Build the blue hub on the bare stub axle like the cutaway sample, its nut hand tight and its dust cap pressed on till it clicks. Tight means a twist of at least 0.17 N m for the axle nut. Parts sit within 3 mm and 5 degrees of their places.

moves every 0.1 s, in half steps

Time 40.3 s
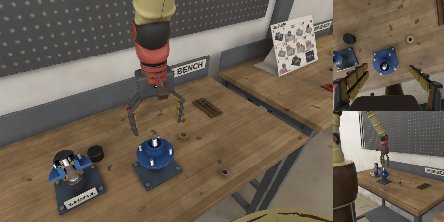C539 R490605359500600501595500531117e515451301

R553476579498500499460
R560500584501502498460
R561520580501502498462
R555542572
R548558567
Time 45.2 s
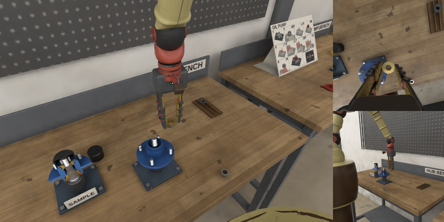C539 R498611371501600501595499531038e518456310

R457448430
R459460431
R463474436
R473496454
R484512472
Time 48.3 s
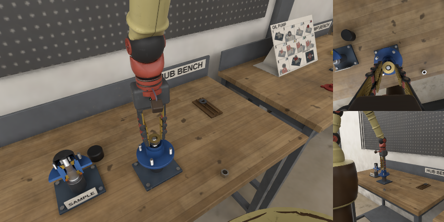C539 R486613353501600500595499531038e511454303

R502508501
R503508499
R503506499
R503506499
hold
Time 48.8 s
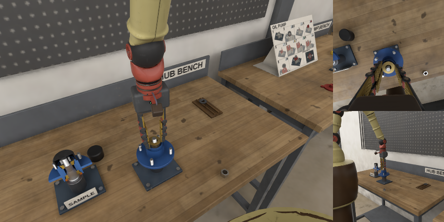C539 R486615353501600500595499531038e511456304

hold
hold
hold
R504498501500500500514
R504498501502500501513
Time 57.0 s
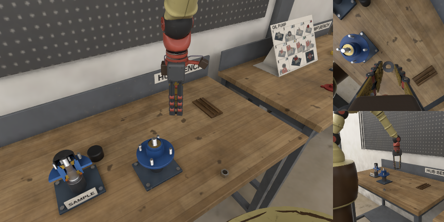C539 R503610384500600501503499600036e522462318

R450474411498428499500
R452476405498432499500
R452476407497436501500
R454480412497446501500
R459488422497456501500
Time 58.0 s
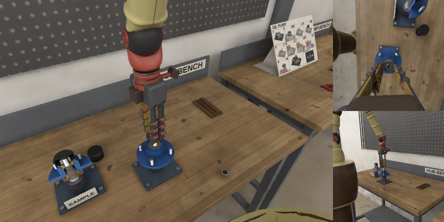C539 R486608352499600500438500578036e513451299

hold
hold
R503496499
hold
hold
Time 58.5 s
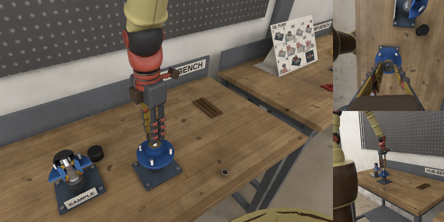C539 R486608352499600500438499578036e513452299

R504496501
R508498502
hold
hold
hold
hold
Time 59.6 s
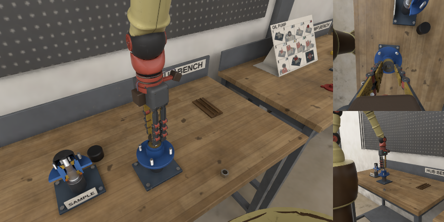C539 R487611353500600500439500579036e513453301

R503508499
R503508499
R503508499
R503506499
R503506499
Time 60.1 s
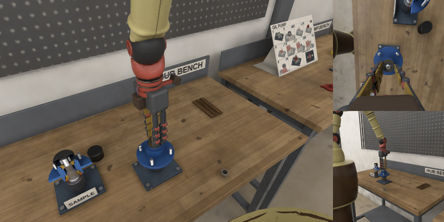C539 R487614353500600500439500579036e512455303

R503508499
R503508499
R503504499
hold
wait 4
R501496496
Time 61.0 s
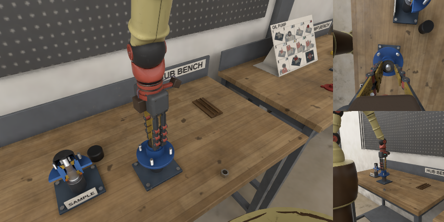C539 R487616353500600500439500579036e511456304

hold
hold
R503496499500500500515
R503496499500500500513
hold
hold
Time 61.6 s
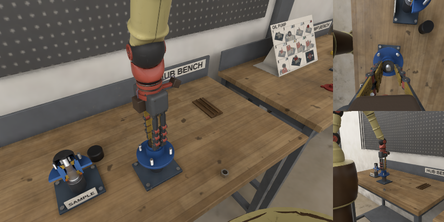C539 R487616353500600500439500579039e511456304

hold
hold
hold
hold
R504476499
R509458499
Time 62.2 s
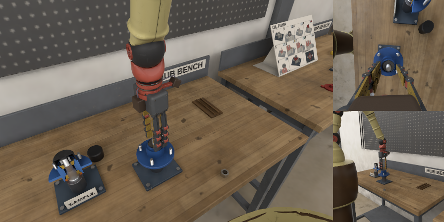C539 R487614353500600500439500579049e512455303

R524458497
R547474492500502500500
R574492490500506500500
R595510490500510500500
R605524485498514499500
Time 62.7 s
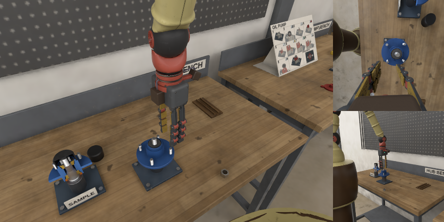C539 R499609351499600501441499581049e521450300

R606528483498518499500
R605536485501520498500
R602544484501520498500
R595552484501518498500
R590560486501518498500
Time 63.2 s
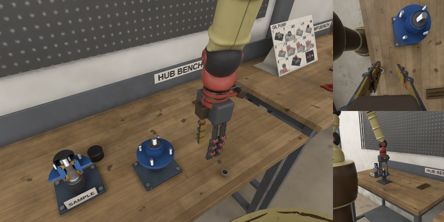C539 R529621348499600500457500590049e534455306

R580566492501514498500
R567568494501510498500
R544558495
R523546493501502496500
R508532494
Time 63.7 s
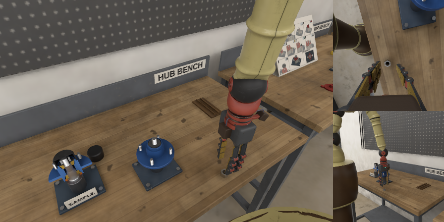C539 R545638347499600500464500593049e543467317

R502520494
R499508496
hold
hold
hold
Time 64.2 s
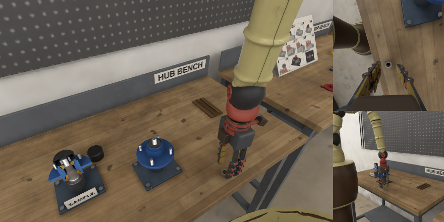C539 R545641346500600500464500593049e543470318

hold
hold
R498498499
hold
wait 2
R499508497500500500487
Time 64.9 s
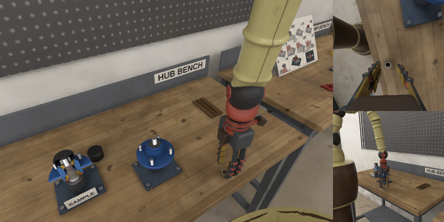C539 R544641346500600500464500593049e543470319

R499522497
R499528497
R498524499
R499518497502500501500
R501512496
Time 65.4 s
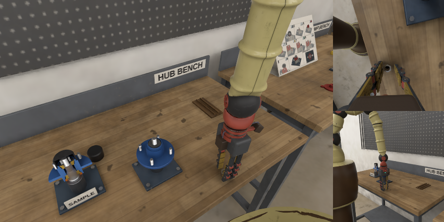C539 R544648346500600500464500593036e543476322

R502506494
hold
hold
R501496498500500500475
hold
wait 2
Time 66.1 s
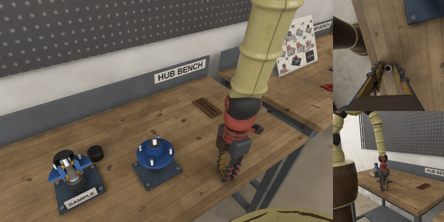C539 R544649346500600500464500593032e543477323

hold
hold
hold
hold
hold
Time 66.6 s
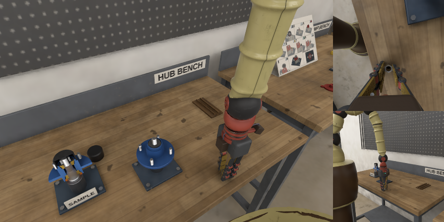C539 R544649346500600500464500593023e543477323

hold
R496478499500496500500
R492456500500490500500
R472434504500478500500
R450422505500464500500
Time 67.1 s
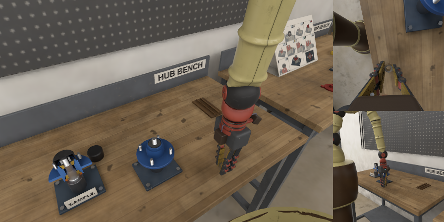C539 R540639347500600501453499588023e541470318

R435416507500452500500
R427416504497444501500
R422422507497438501500
R420428508499434502500
R416434507499432502500
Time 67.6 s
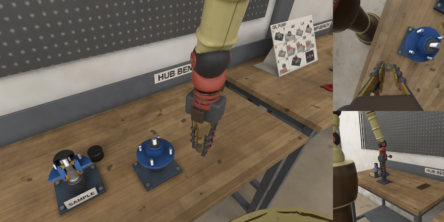C539 R522620349500600501417500555023e529455305

R412436508499434502500
R410442512497436501500
R409448516497440501500
R412456514499448502500
R416464514499458502500
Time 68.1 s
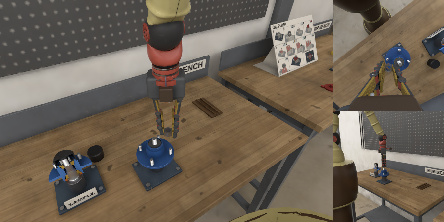C539 R496604352501600500400501498023e519448297

R435486507499472502500
R457506503499484504500
R481518500
R496516499501498503500
R503508499
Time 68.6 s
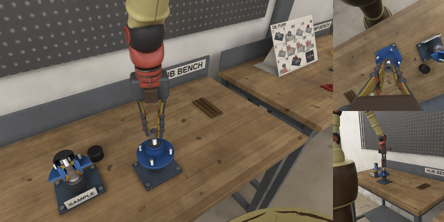C539 R487607353500600499401500487023e514451299

R503500497
hold
hold
hold
hold
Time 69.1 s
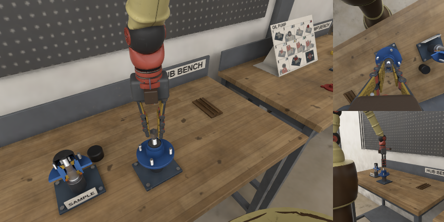C539 R487607353500600500401500487023e513451299

R504496501
hold
R504496499
hold
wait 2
R503500497
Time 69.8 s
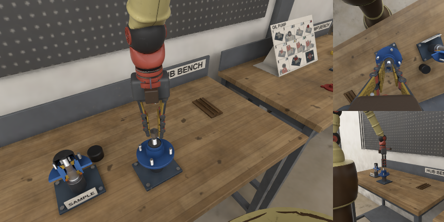C539 R488607353500600500401500487023e514451299

R501506496
R502510494
R501508496
R503508497
R503508497
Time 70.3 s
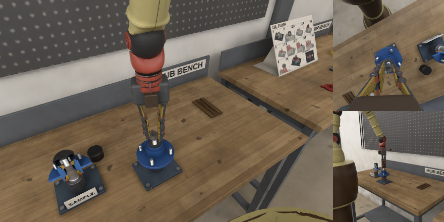C539 R487610353500600500401500487023e513452300

R503508497
R503508497
R503508497
R503508499
R503508499
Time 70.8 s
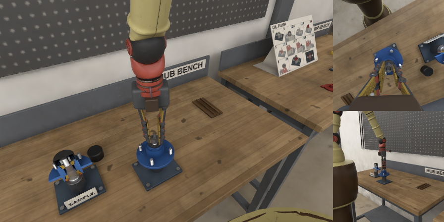C539 R488613353499600500401500487023e512454302

R503504497
hold
hold
R503500497498548499500
R503500497498596499500
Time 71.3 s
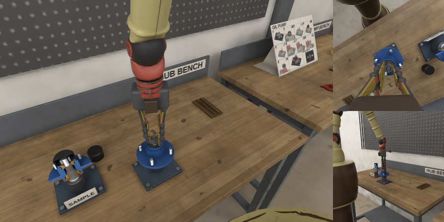C539 R487614353499600500400499501023e512455302

R503498497500614500500
R503498497500618500500
R503498497500618500500
R503498497500616500500
R503498497499616502500
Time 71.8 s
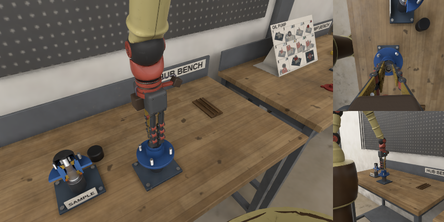C539 R487614352500600501455499589023e511455302

R504498495499616502500
R506498495500616500500
R504498495500616500500
R504498495499616502500
R504498495499616502500
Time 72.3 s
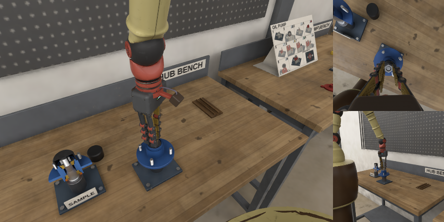C539 R486614353500600501559499581023e511455302

R504498493500616500500
R504498493498616499500
R504498493497616501500
R504498493499616502500
R504498493499616502500
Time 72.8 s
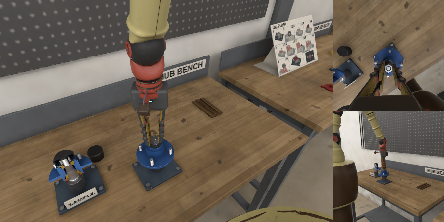C539 R486614354500600501599500485023e511455302

R504498495497616501500
R504498495497616501500
R502498494499616502500
R502498494499616502500
R502498494499616502500
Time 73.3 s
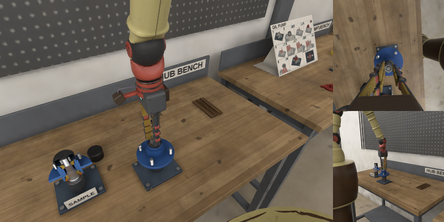C539 R487614354501600500542500409023e511455302

R502498494499616502500
R502498494500616500500
R502498494500616500500
R502498494499608502500
R501498496499566502500
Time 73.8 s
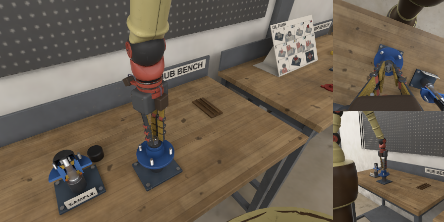C539 R488614353500600500432500427023e511455302

R501498496500524500500
hold
hold
R503496499
hold
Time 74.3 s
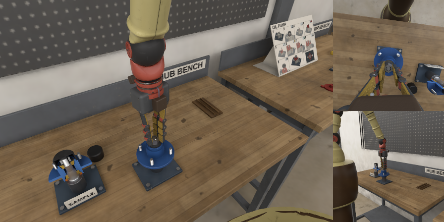C539 R487614353500600500424500434023e511455303

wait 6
R503496499500500500514
R503496499500500500510
hold
hold
hold
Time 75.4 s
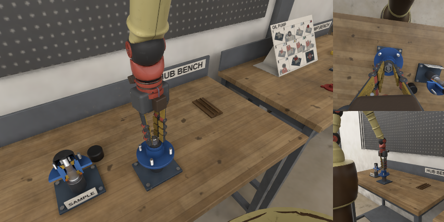C539 R487614353500600500425500434031e511455303

hold
hold
R503498499500474500500
R503498497499432502500
R503498497499404502500
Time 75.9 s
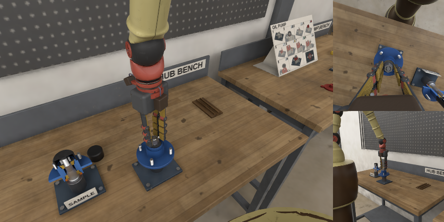C539 R487614353500600500435500424033e511455303

R503498497500392500500
R503496499500388500500
R503496499500386500500
R503498499500384500500
R503498497500384500500
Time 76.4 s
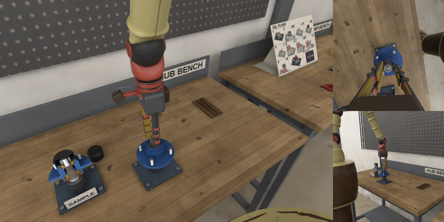C539 R487614353501600500533500406033e511455303

R503496499500386500500
R503496499500386500500
R503496499500384500500
R503498499499384502500
R503498499499386502500
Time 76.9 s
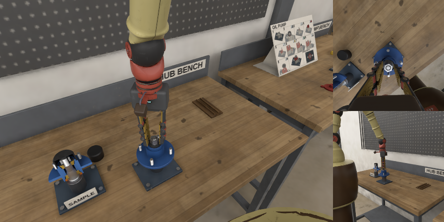C539 R486614353501600500599499486033e511455303

R504496499500386500500
R503496499500384500500
R503496499500384500500
R503498499500386500500
R503498499502386501500
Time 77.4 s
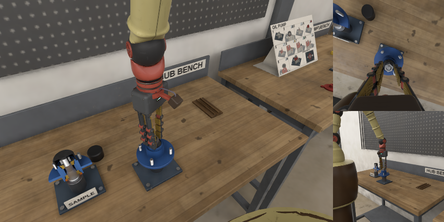C539 R487614352500600500549500587033e511455303

R503498499502386501500
R503496499500384500500
R503496499500384500500
R503496499500386500500
R503496499500386500500
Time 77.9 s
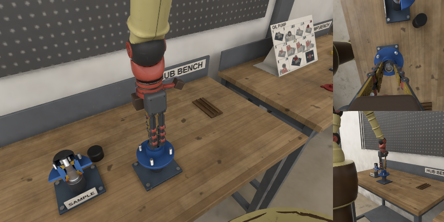C539 R487614352500600500446500584033e511455303

R503496499500384500500
R503498499500402500485
R503498499500448500500
hold
hold
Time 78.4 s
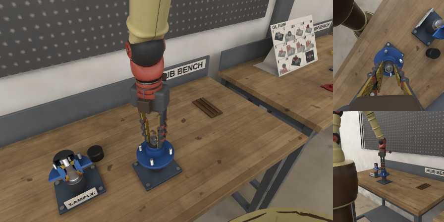C539 R487614352500600500405500532032e511455303

hold
hold
hold
R503496497500500500493
R503498497500518500504
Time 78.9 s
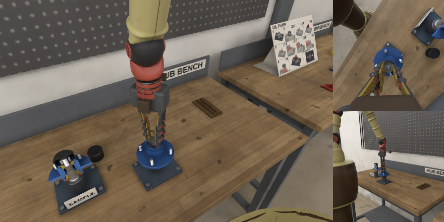C539 R487614352500600500405500532023e511455303

R503498497500562500500
R503498497500600500500
R503498497500614500500
R505498497500616500500
R505498497500616500500
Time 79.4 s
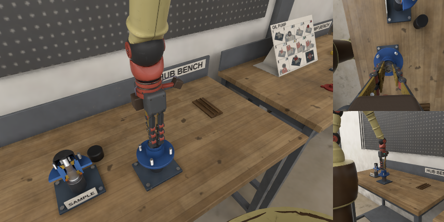C539 R487614352500600500462500592023e511455303

R505498497500616500500
R506498495500616500500
R506498495500616500500
R504498495500616500500
R504498493500616500500
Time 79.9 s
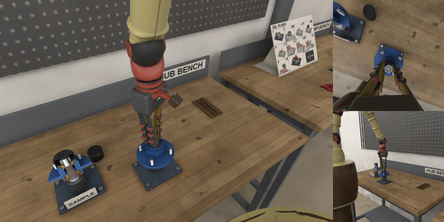C539 R486614353500600500556500583023e511455303

R504498493500616500500
R504498495500616500500
R504496495498616499500
R504496495498616499500
R502496494500616500500
